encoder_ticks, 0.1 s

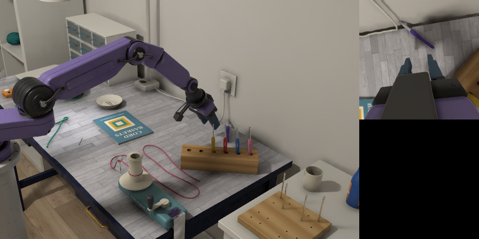R joints 22 -24 75 57 1 16 -1, 744 -28 78, 53 2 -85, 4 -100 0, 44. Camera -197 -964 813, 57 67 -48, 77 -64 2
2299,1774,2900,2699,2056,2227,2035,44

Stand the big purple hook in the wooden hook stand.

2328,1759,2971,2597,2127,2201,1947,44
